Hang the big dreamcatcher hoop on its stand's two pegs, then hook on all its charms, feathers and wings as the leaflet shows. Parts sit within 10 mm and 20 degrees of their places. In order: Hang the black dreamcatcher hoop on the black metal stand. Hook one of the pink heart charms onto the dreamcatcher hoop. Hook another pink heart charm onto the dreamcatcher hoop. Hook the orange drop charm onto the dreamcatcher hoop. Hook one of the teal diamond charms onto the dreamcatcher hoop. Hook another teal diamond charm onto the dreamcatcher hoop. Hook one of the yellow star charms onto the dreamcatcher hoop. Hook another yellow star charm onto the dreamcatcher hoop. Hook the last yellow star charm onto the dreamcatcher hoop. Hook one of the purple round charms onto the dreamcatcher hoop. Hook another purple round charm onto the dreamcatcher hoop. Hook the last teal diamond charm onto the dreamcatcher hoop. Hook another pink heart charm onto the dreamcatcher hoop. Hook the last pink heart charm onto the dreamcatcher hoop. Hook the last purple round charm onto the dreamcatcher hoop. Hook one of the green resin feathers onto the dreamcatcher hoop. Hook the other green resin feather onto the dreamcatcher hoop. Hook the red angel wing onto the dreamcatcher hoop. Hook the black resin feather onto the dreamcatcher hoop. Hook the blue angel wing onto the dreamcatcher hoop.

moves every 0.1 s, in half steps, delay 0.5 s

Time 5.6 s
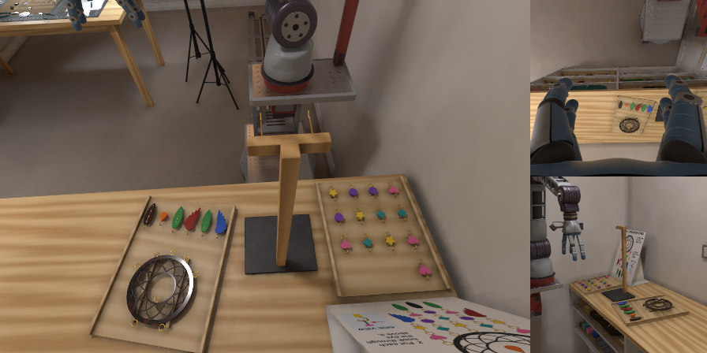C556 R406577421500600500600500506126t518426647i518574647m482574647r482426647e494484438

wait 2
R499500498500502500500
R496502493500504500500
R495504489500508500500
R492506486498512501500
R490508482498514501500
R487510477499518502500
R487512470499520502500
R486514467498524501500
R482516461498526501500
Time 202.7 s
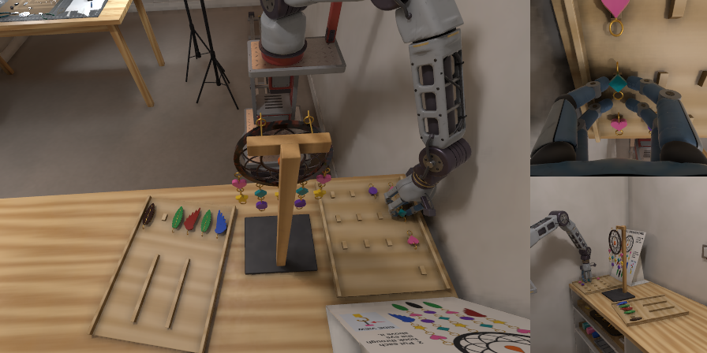C556 R604680342500600499400500493022t518480646i518518646m482516645r482485645e570548397

R502496499i500494498r500501500
R502492499m500499500
R502482499t500504499
R498470501
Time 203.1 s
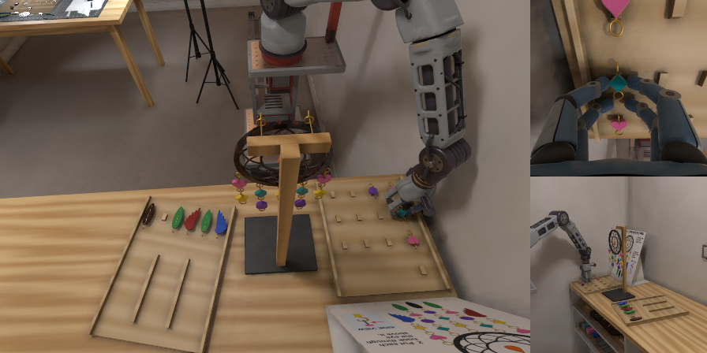C556 R604680342500600499400500493022t518481646i518519647m482516645r482484645e570548397

R492450502497498497500
R484436503492496494500
R470446503483490492500
R456470505478486490500i500494498
R450488507476484488500
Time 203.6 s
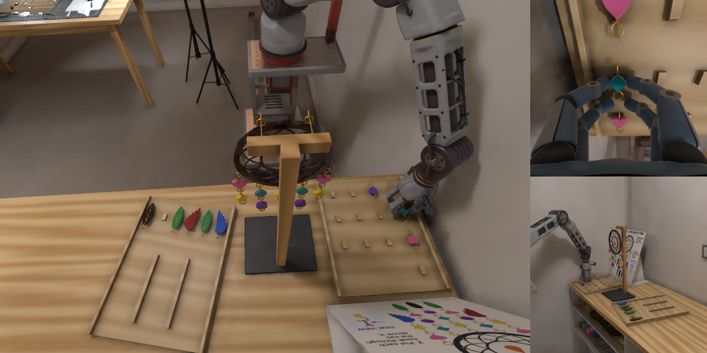C556 R604676341500600499400500493022t518480647i518519646m482515645r482485645e569545398

R450494509474484491500
R448496509473486493500
R447494512473486493500
R447492512471488494500
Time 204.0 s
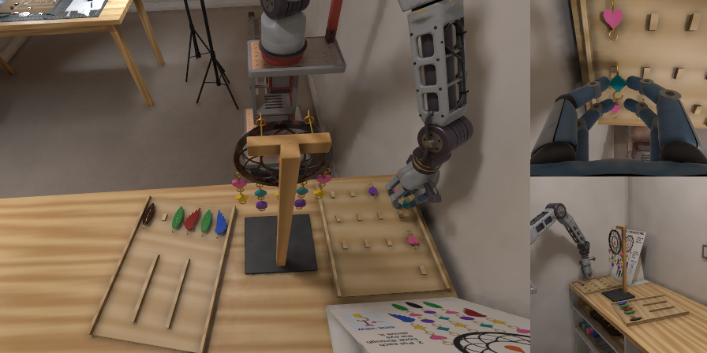C556 R598666342506599489401505487022t518480647i518519646m482515645r482485645e563532402

R445492510471490494500
R446488508472492496500
R445482504470494496500
R447478505468496497500
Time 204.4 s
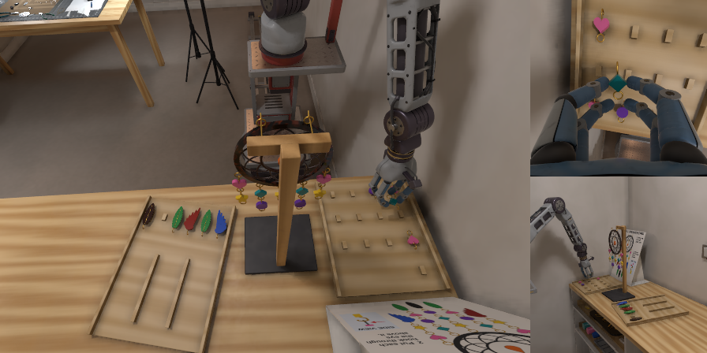C556 R588665343514595472403507475022t518480647i518519646m482515645r482485645e557524405

R447474503468498497500
R446470495467500495500
R444468487467504495500
R440472487469506493500
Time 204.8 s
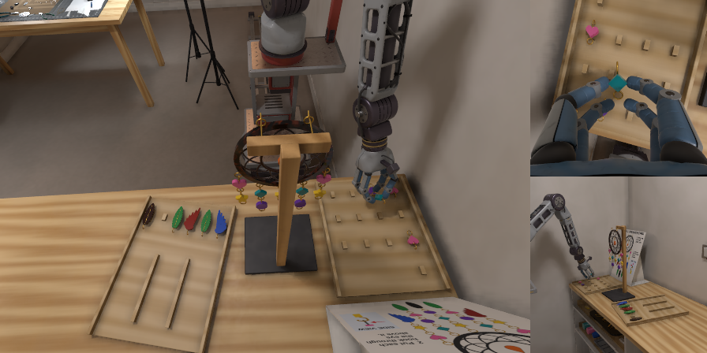C556 R577662344520586454405504468022t518480647i518519646m482515645r482485645e550520406

R434474488469508493500
R428480490469510495500
R429484492469510495500
R426484491469510495500
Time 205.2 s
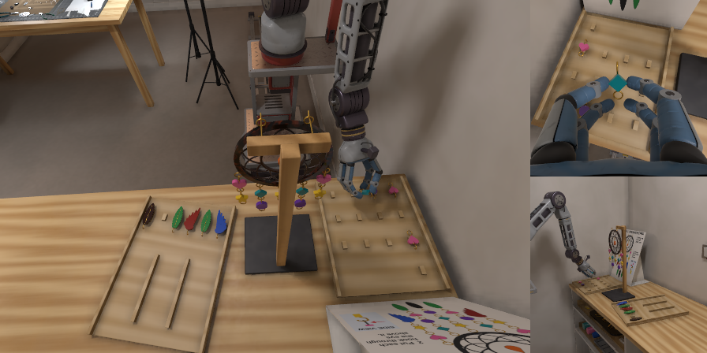C556 R566655343522573435405500467022t518480647i518518646m482515645r482485645e544518405

R426480489469512495500
R431476485467512493500
R436474481467512493500
R437472479467510493500
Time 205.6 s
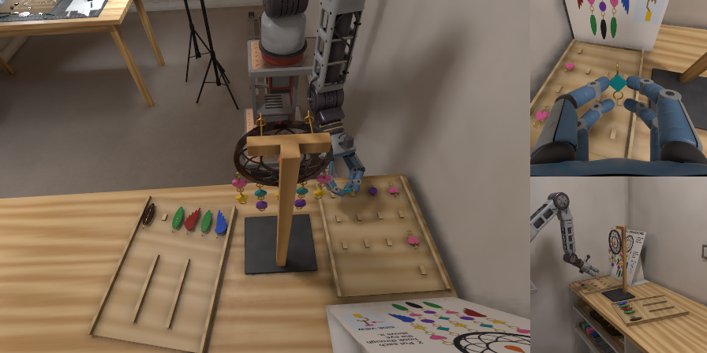C556 R552650340521556420404498473022t518480647i518518646m482515645r482485645e536521400

R436470481465510494500
R428474482467510493500
R423478479467510493500
R423486466473510493500
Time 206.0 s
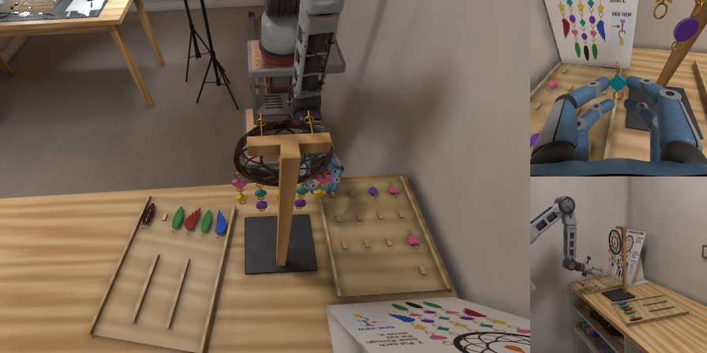C556 R537645337516536408402497482022t518480647i518518646m482515645r482485645e527528394

R432494460480508496500
R449492463484506496500i500496499m500501500r500499500
R467492472489504499500
R487496483
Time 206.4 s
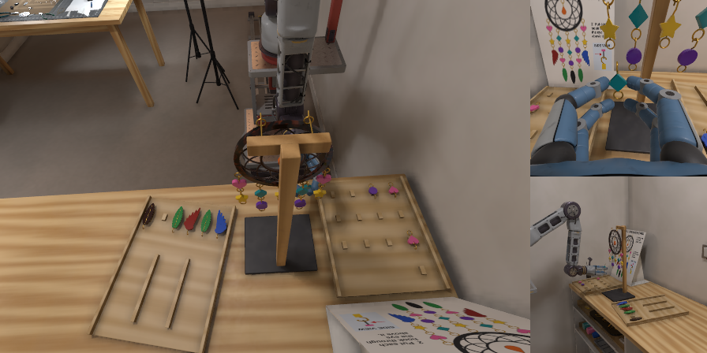C556 R522638333510513401401498489022t518480647i518518646m482515645r482485645e515536388

R495500489498500501500
R500500494
hold
hold
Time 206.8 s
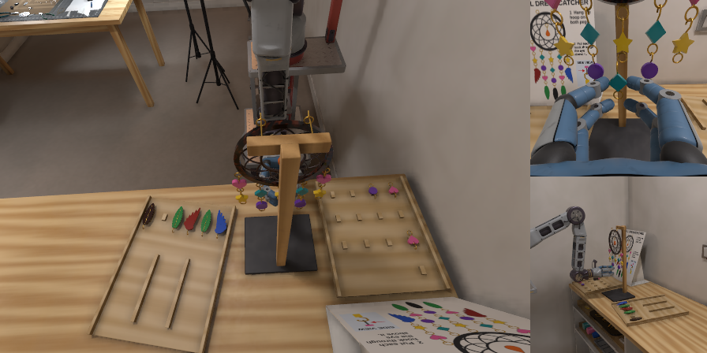C556 R511636326506501400400500494022t518481647i518519646m482516645r482485645e507541386

hold
R502500493
R502498487
R502498485
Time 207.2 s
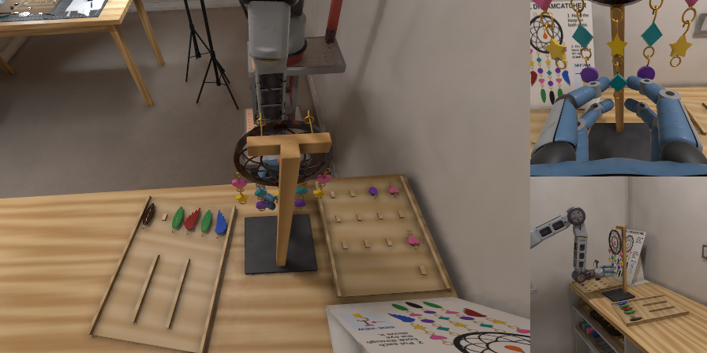C556 R510636324506500400400499494022t518481647i518519646m482516645r482485645e506541386

R501500489
R502502491
R502502491
R501500489
R500500492
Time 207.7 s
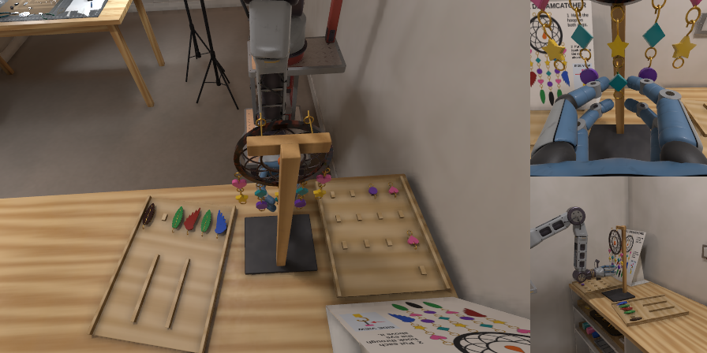C556 R511635322506500400400499494022t518481647i518519646m482516645r482485645e507541386

R501502496
hold
R500504500
R499504502
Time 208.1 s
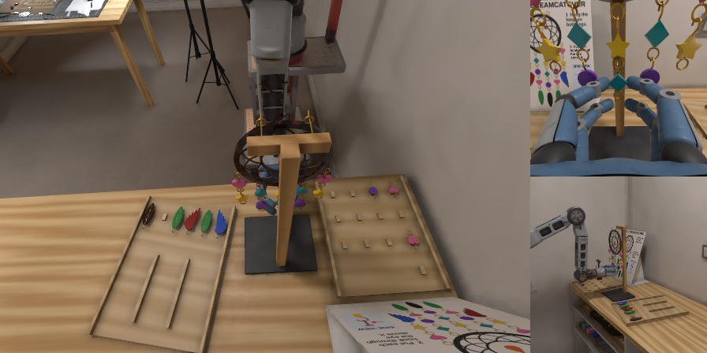C556 R511636320506500400400499494022t518481647i518519646m482516645r482485645e507541386

R499506502
R501506502
hold
hold
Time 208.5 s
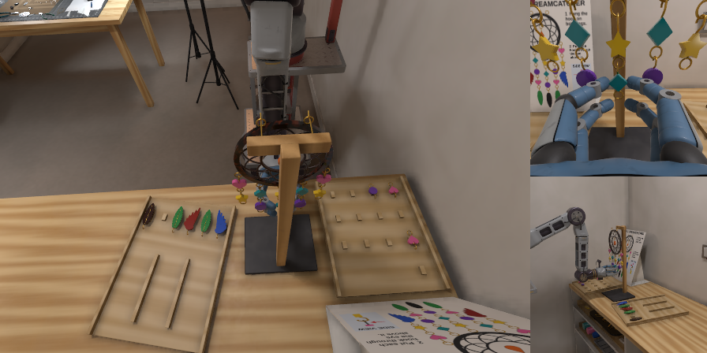C556 R511636320506500400400499494022t518481647i518519646m482516645r482485645e507542385

hold
hold
R498500499t500503499i500497499
Rt500501500i500499500
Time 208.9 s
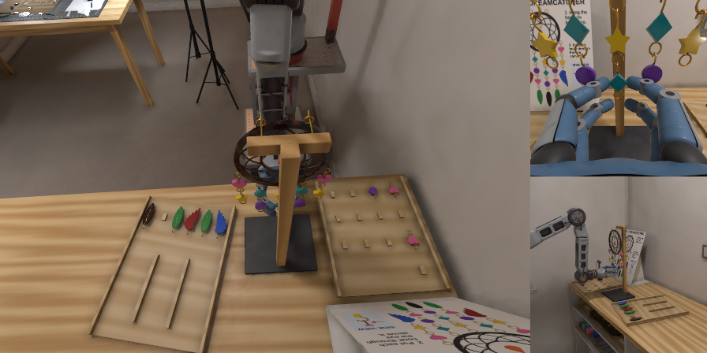C556 R511637320506500400400499494022t518481647i518519646m482516645r482485645e507543385

Rt500499500i500501500
Rm500501500r500499500
Rt500499500i500501500m500502500r500498500
Rt500499500i500501500
Rt500497500i500502500m500503500r500497500
hold
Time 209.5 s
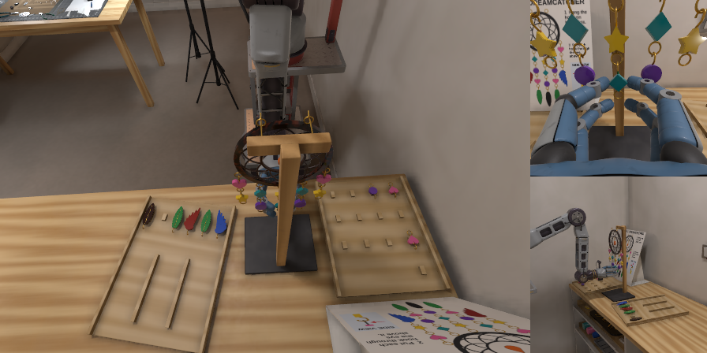C556 R511637320506500400400499494023t518480647i518520647m482516645r482485645e507543385

Ri500502500m500503501r500496501
Rm500503501r500496501
R501500502m500503502
R499500504i500501500m500503501r500497501
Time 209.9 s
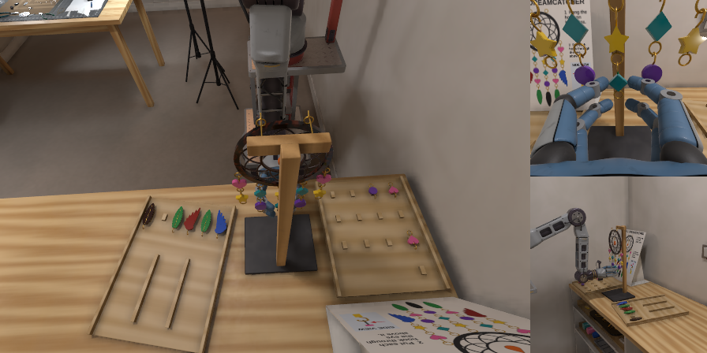C556 R511637320506500400400499494026t518478647i518521647m482518645r482483645e507543385

R500500506
R499498511
R499498517
R499500523
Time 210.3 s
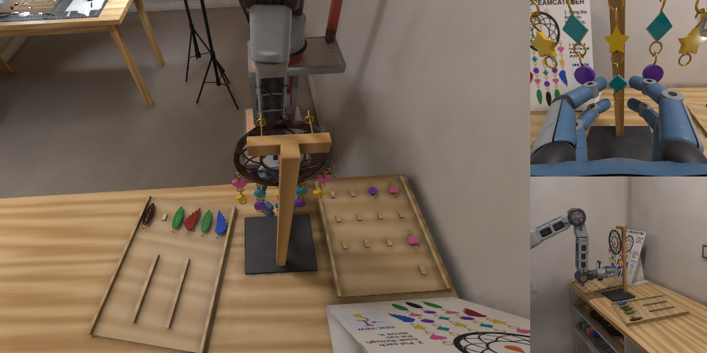C556 R511637320506500400400499494030t518476647i518523647m482521646r482479646e507543385

R498502528
R498500530
R498500528
R499500517
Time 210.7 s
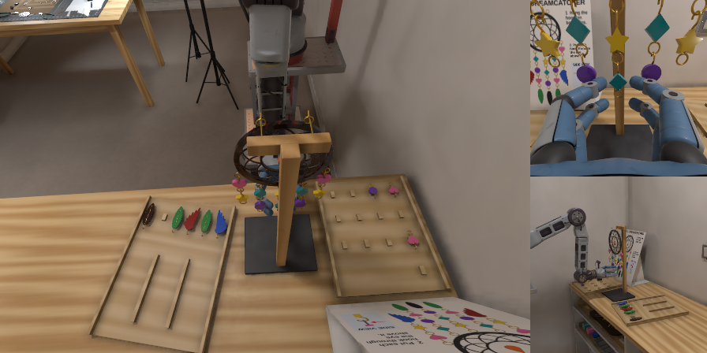C556 R511637322506500400400499494031t518476647i518523647m482523646r482477646e507543385

hold
hold
hold
R511504503504498501500r500499500
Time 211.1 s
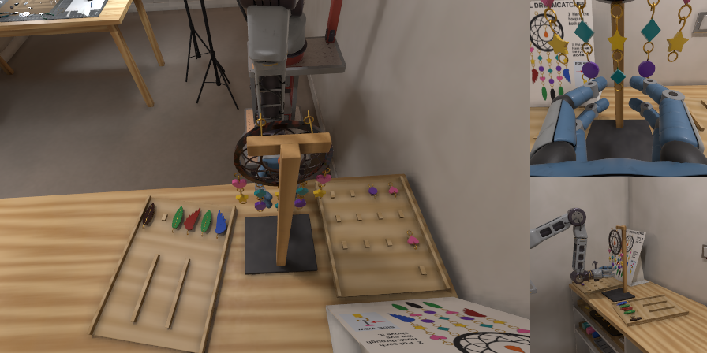C556 R510637328506500400400499494031t518476647i518523647m482523646r482477646e506543385

R525508507511496501500t500499500i500501500m500501500r500498500
R544512514520494503500
R558516518528494504500i500502500m500502500
R570520519533490507500t500499500r500499500
R577520513533488507500t500499500
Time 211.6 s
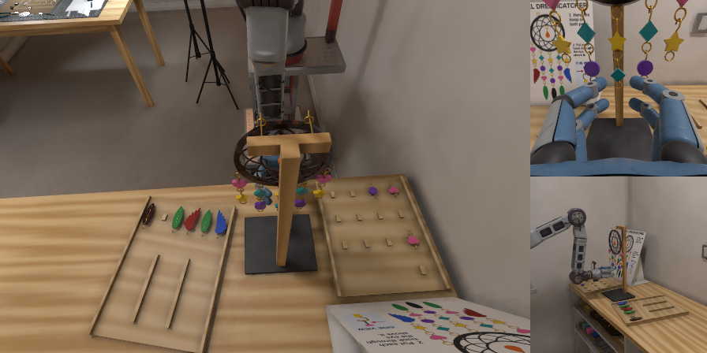C556 R511638329506501400400499494031t518476647i518523647m482523646r482477646e506543385

R584516508533488507500
R590510509533490507500
R590508515533490507500
R586510522535490506500
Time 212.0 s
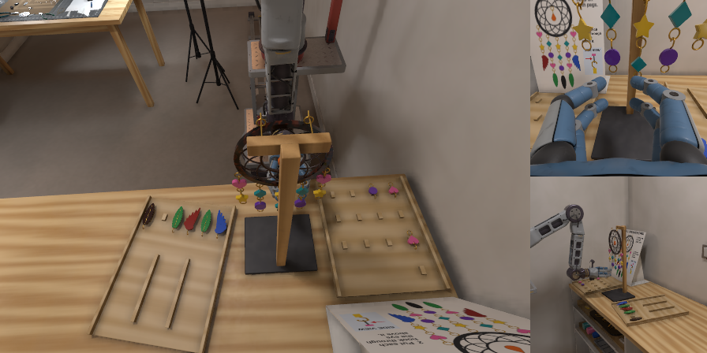C556 R522641332511519402401498488033t518475647i518525647m482525647r482475646e515535388

R578516531535490506500
R572524539535490506500
R564530546535490506500
R555534552535490506500
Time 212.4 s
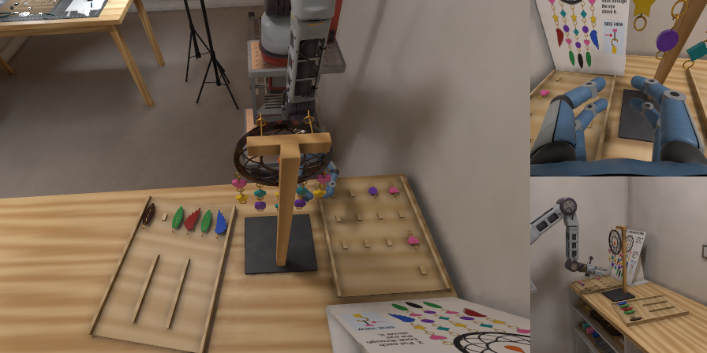C556 R540645335517541410402497480035t518475647i518525647m482525647r482475646e529525396

R546540557535492506500
R542544556535492506500
R541544553535494506500
R541540546535496506500
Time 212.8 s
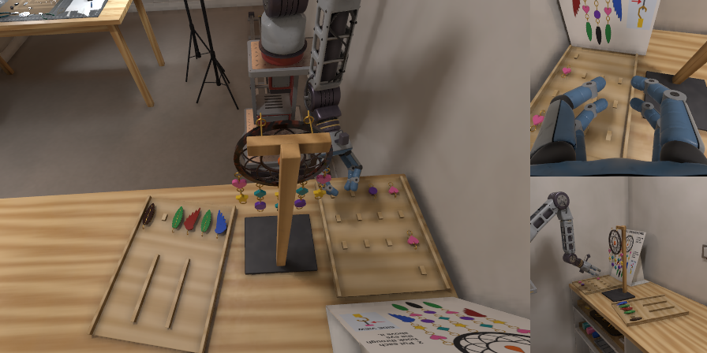C556 R556650343520562425404498473035t518475647i518525647m482525647r482475646e539518404

R545534539535500506500
R549528531537504506500
R553522524535506504500
R556516519535508504500
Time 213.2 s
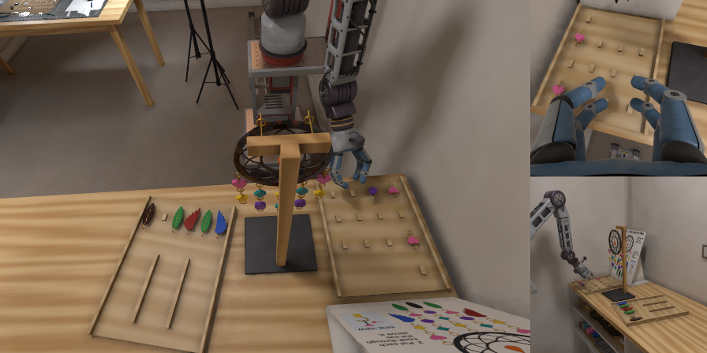C556 R565659355521580443405501468035t518475647i518525647m482525647r482475646e546516407

R555510515533510507500
R553504511530512510500
R557498508528514510500
R564494504528516510500
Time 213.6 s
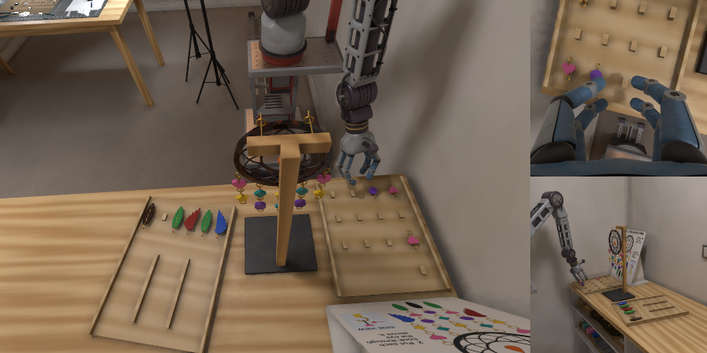C556 R574666363516592464405506471035t518475647i518525647m482525647r482475646e553518409

R568488497524518510500
R569490488522518510500
R564506477515512508500
R551528468507508504500
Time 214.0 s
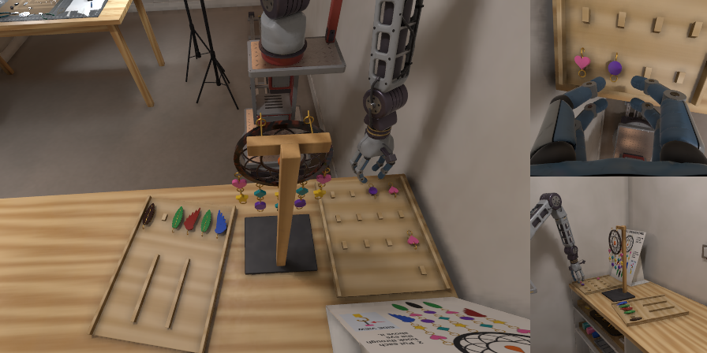C556 R586667366508598484402505480035t518475647i518525647m482525647r482475646e560520410

R527538473
R510536485
R500524494
hold
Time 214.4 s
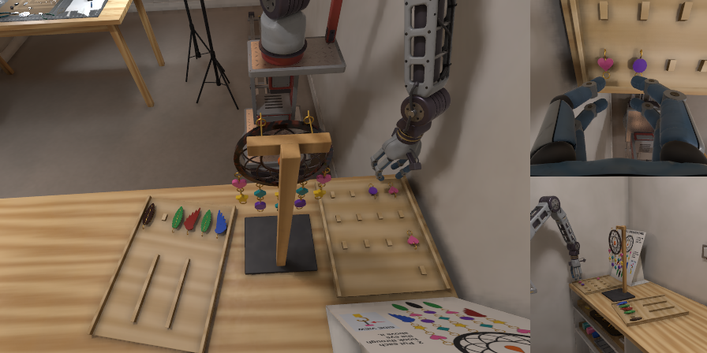C556 R599666364500600499400500492035t518475647i518525647m482525647r482475646e568526410

hold
hold
R498504501
R499508502
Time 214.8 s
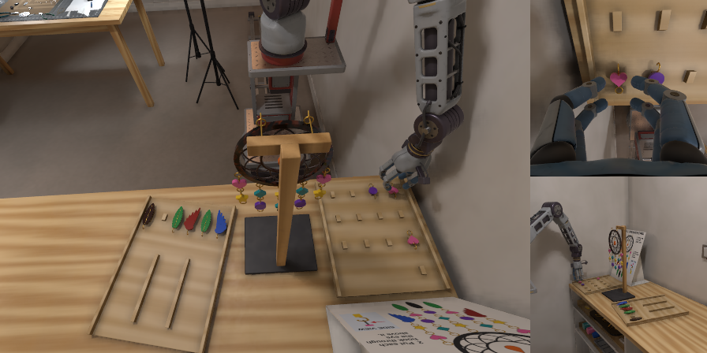C556 R603673360500600500400500494035t518475647i518525647m482525647r482475646e571534406

R499514502
R499518502
R501520502
R501520502
R501514502
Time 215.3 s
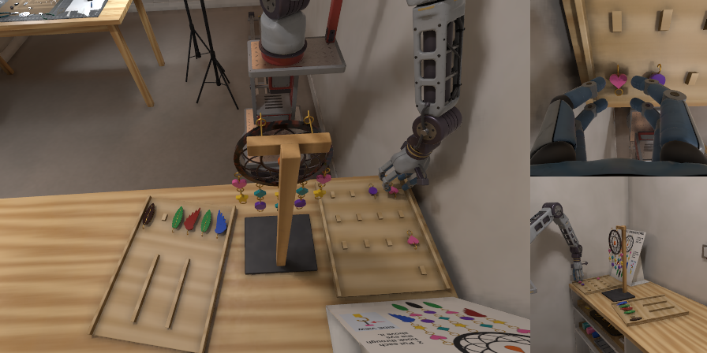C556 R603674360500600499400500494035t518475647i518525647m482525647r482475646e571534406

R500510500
R500506500
R500506500
hold
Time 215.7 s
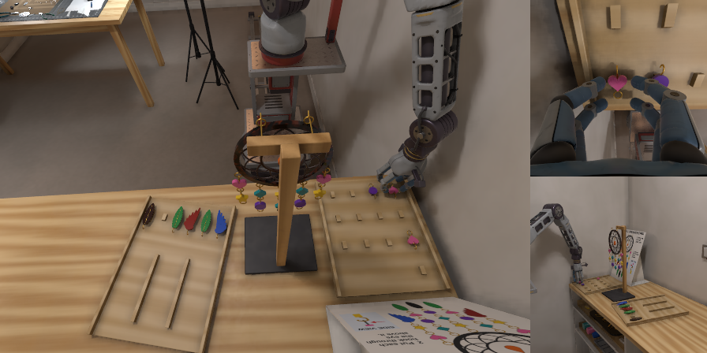C556 R603677361500600499400500494035t518475647i518525647m482525647r482475646e572537404

hold
hold
Rt500504500i500496500m500497500r500503500
Rt500505500i500495500m500495500r500505500
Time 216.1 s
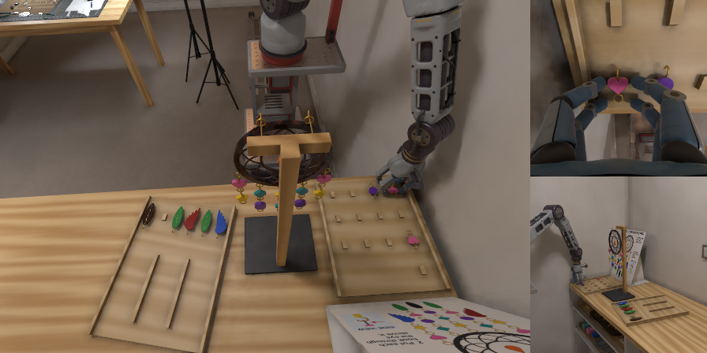C556 R603679361500600499400500494035t518475647i518525647m482525647r482475646e572538404

hold
Rt500503499i500496499m500496499r500503499
Rt500505498i500492497m500494498r500506498
hold
Rt500505499m500495499r500505499
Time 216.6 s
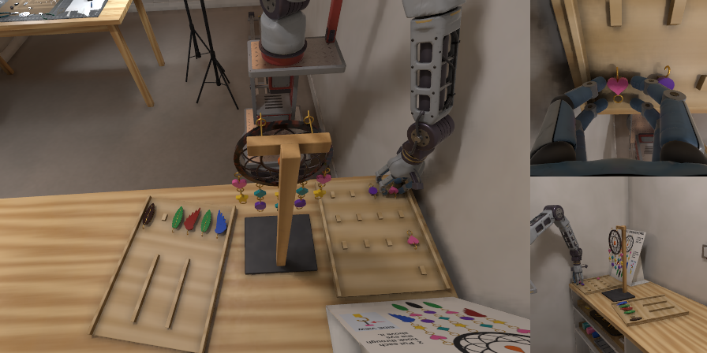C556 R602680361500600499400500494029t518478647i518523647m482523647r482477646e572538404

hold
Ri500494499
hold
Rt500504499i500495499m500501501r500499501
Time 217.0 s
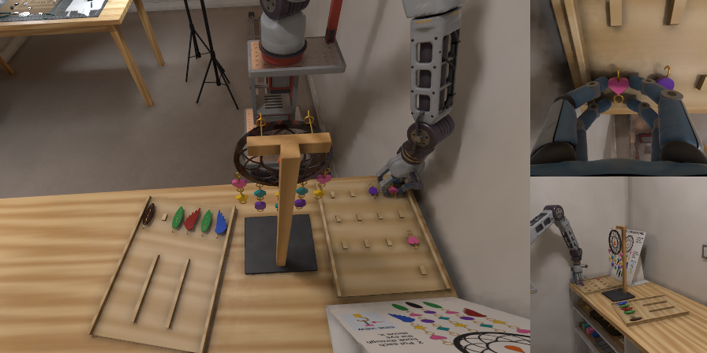C556 R602680361500600499400500494025t518480646i518521646m482517645r482483645e572538404

Rt500503499i500496499m500503501r500497501
Rt500502499m500504501r500496501
Ri500497499
Rt500501500r500497501
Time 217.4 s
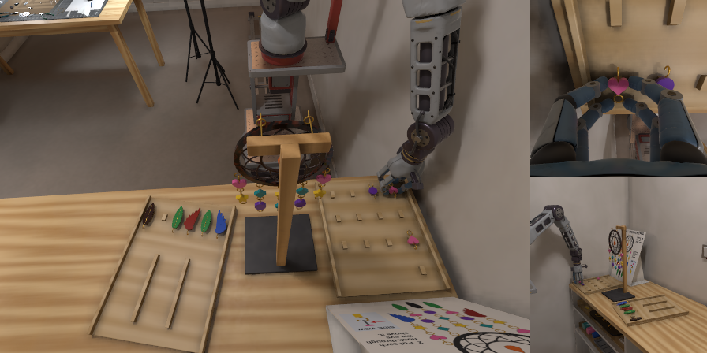C556 R602680361500600499400500494025t518480647i518521646m482515645r482485645e572538404

R500498500t500503499i500496499r500499500
R500494500t500505499i500494498m500497499r500503499
R500486500i500493498
R500478500m500496499r500504499
R494468502499498498500m500498500r500502500
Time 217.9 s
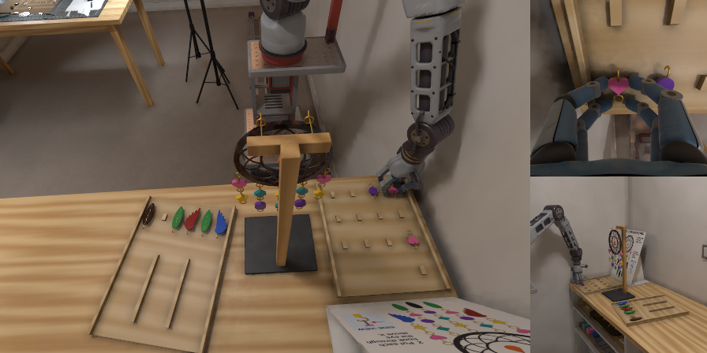C556 R602680361500600499400500494026t518479646i518521647m482518646r482482646e572538404

R483456507494496495500t500504499i500495499m500501500r500499500
R469460507488490493500t500503499i500496499m500503501r500498501
R456482507483484491500t500502499r500497501
R449502505478482490500i500497499m500503501r500497501
